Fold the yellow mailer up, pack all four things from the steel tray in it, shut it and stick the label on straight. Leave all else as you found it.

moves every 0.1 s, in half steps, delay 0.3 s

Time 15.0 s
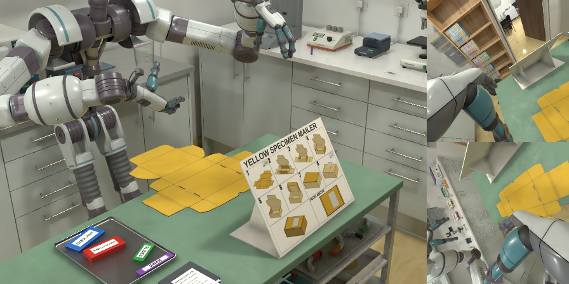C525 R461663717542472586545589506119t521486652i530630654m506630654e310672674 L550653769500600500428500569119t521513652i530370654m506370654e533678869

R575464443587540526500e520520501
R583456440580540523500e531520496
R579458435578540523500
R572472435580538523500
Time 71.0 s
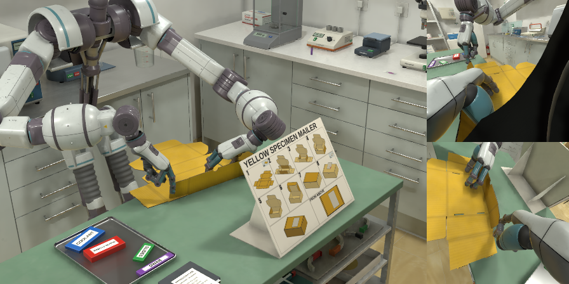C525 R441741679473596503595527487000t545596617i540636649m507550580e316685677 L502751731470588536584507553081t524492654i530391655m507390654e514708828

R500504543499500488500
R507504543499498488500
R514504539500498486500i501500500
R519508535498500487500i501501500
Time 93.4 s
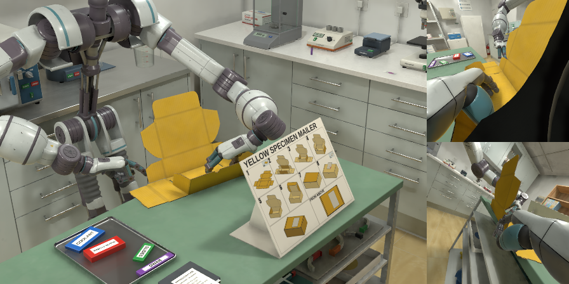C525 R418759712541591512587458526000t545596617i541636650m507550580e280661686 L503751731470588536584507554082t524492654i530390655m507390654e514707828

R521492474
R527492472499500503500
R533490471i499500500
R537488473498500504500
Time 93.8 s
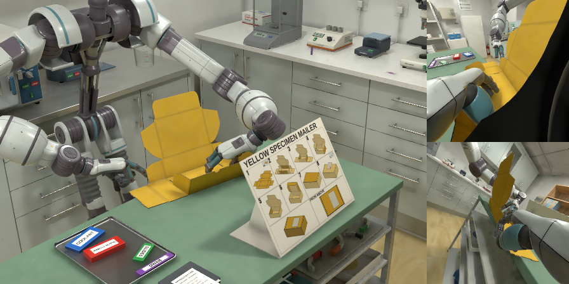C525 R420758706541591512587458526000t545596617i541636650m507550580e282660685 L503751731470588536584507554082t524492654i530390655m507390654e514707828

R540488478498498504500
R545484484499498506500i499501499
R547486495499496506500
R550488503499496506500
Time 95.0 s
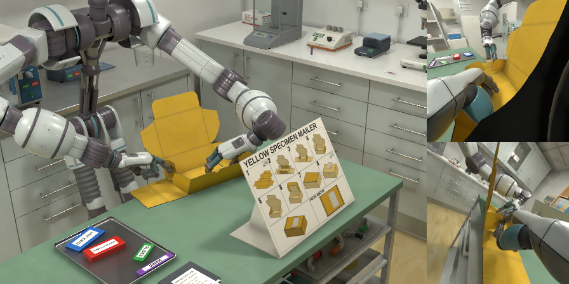C525 R443751705532594513587466537000t545596617i539636649m507550580e310650671 L503751731470588536584507554082t524492654i530390655m507390654e514707828

R510502515498494504500
R508502512499494503500i501500501
hold
Ri501501500
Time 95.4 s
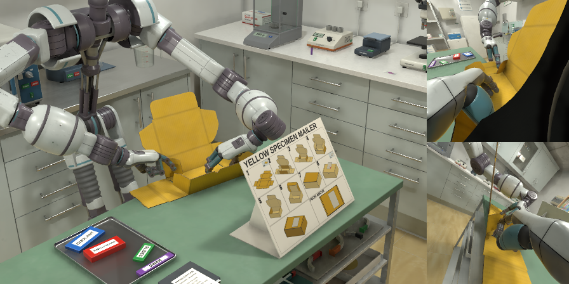C525 R445752708529595513586468541000t545596617i540636649m507550580e317647669 L503751731470588536584507554082t524492654i530390655m507390654e514707828

hold
Ri500501499
hold
R501502497
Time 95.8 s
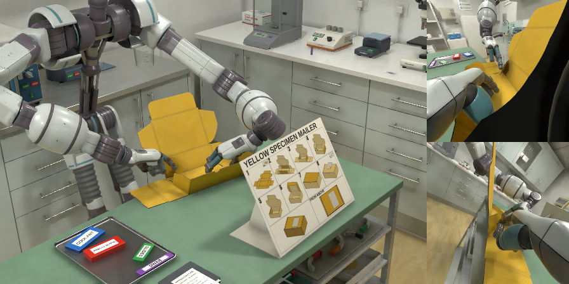C525 R446752710528595514585469543000t545596617i540636650m507550580e318647669 L503751731470588536584507554082t524492654i530390655m507390654e514707828

R499502488498502501500i500501500
R497502481i500501500
R494504470500504500500
R489504466
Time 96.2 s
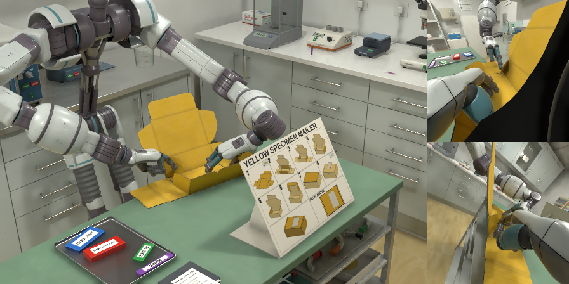C525 R446752709528595514585469543000t545596617i540636649m507550580e318646669 L503751731470588536584507554082t524492654i530390655m507390654e514707828

R484504462500504500500
R479502466500504500500
R471502471500506500500i500499500
R462500475502508499500
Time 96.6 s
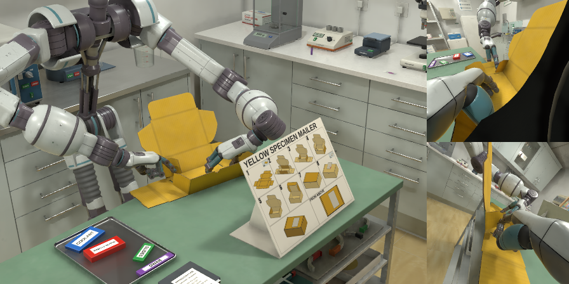C525 R444752703528595513586469541000t545596617i540637649m507550580e313648670 L503751731470588536584507554082t524492654i530390655m507390654e514707828

R456498477501510497500
R452500482501512497500
R453500488502512496500
R459502496503510493500
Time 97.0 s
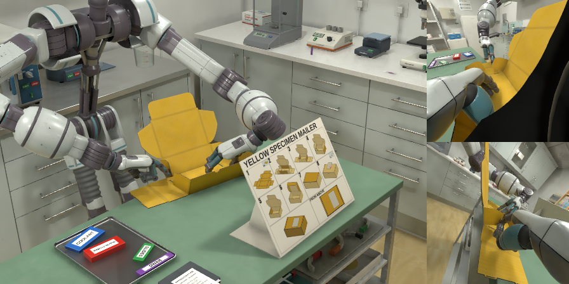C525 R437752698529595512588468537000t545596617i540636649m507550580e303649673 L503751731470588536584507554082t524492654i530390655m507390654e514707828

R463506503503510491500
R466508511502510489500
R469508511502510489500
R473508511502508489500
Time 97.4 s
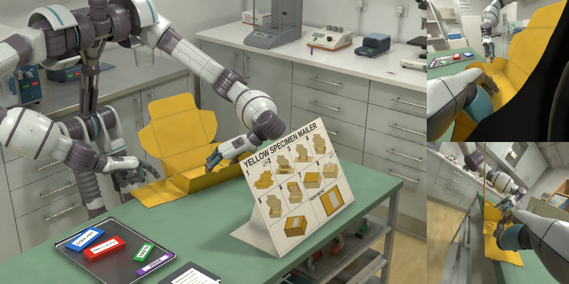C525 R428752696534594511589465529000t545596617i540636649m507550580e291652679 L503751731470588536584507554082t524492654i530390655m507390654e514707828

R476510511503506491500
R478510510502506492500e470512520
R479510512502506492500e473508518
R479510512502508492500e473508518
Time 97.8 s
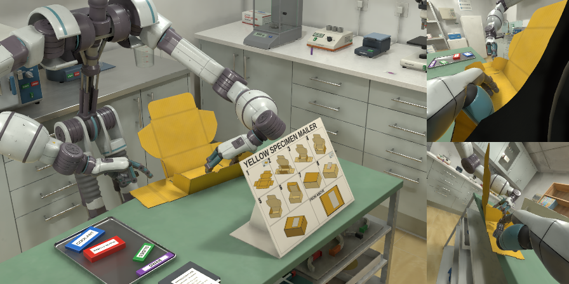C525 R422753698541591510588458523000t545596617i540636649m507550580e281657685 L503751731470588536584507554082t524492654i530390655m507390654e514707828

R478512514502508489500e474510519
R478514514502508489500
R479514512501508490500
R479516512501508490500
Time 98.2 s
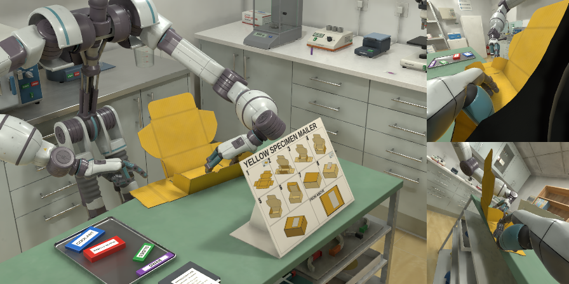C525 R418755701547588509586453518000t545596617i540636649m507550580e276659688 L503751731470588536584507554082t524493654i530390655m507390654e514708828

R478520514503510486500
R477530516504514481500
R483540514503516476500
R491548508500516471500
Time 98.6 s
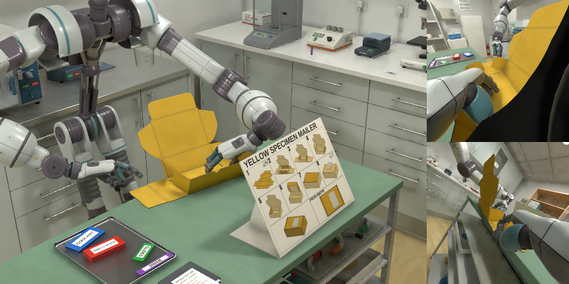C525 R414758703554584507583446513000t545596617i540636649m507550580e273660691 L503751731470588536584507554082t524492654i530390655m507390654e514708828

R498556508499516469500
R502564511499516469500
R505566511499516469500
R506566513499516469500e532596515
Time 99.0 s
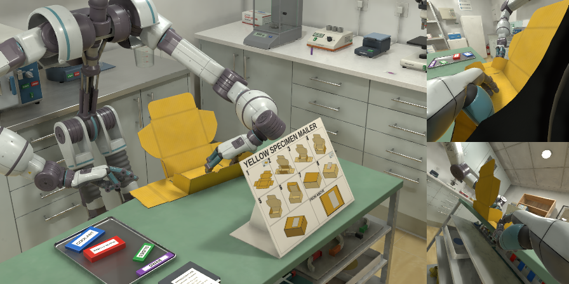C525 R411766706570571501571430503000t545596617i540636649m507550580e273669693 L503751731470588536584507554082t524492654i530390655m507390654e514708828

R506558513499516469500
R507550510498514472500
R514538503498512475500
R525528491497508478500
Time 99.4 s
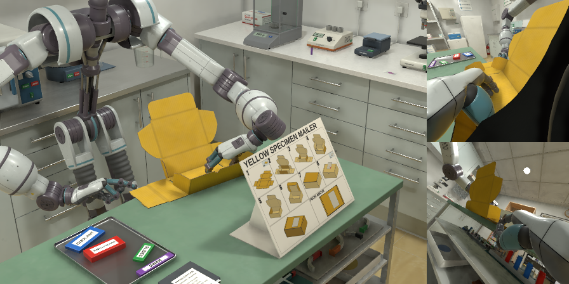C525 R412777708582557494557418497000t545596617i540636649m507550580e279688696 L503751731470588536584507554082t524493654i530390655m507390654e514708828

R541520475497508481500
R549516462498506482500
R549512462497506485500
R539510469498504487500
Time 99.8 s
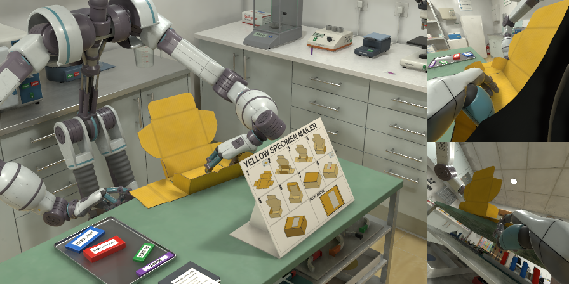C525 R415783707590542487541409494000t545596617i540636649m507550580e285702700 L503751731470588536584507554082t524493654i530390655m507390654e514708828

R524506482499504491500
hold
R503500498
hold
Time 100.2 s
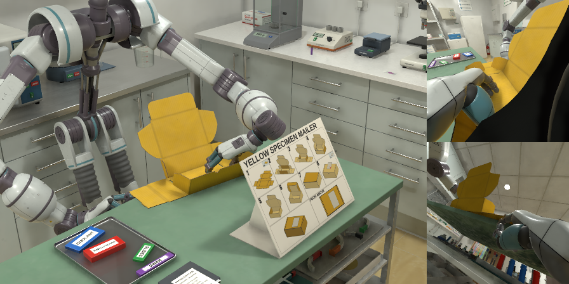C525 R424785700593532484531405494000t545596617i540636649m507550580e292711702 L503751731470588536584507554082t524492654i530390655m507390654e514708828

R502502499
R500500500
R503494501499500498500e503494493
R504486499
R508478497499500496500
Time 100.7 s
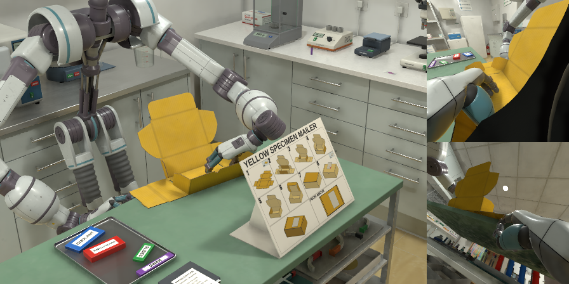C525 R425785699594531483530405494000t545596617i540636649m507550580e292711702 L503751731470588536584507554082t524492654i530390655m507390654e514708828

R508472497499500496500
R505472497499498498500
R502472496
R501472497501496502500
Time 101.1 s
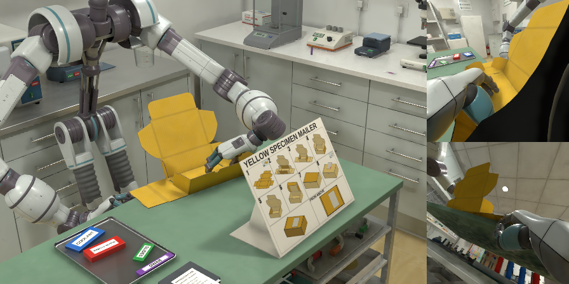C525 R426782699594529483528404495000t545596617i540636649m507550580e292709700 L503751731470588536584507554082t524493654i530390655m507390654e514708828

R502472499502496503500
R501470497501496504500
R502470496501496504500
R505466497501494504500i500501500
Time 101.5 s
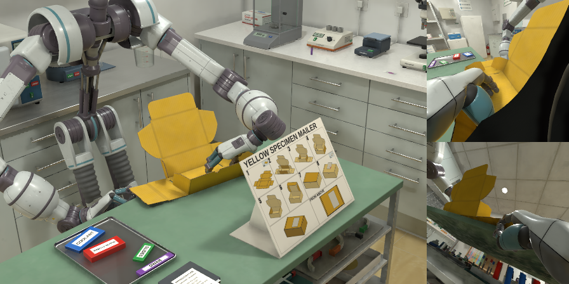C525 R426776699594529484529404495000t545596617i540636650m507550580e290705699 L503751731470588536584507554082t524493654i530390655m507390654e514708828

R508464497502490506500
R512462499501488509500
R514462500501488512500
R516462502501488512500i500502499
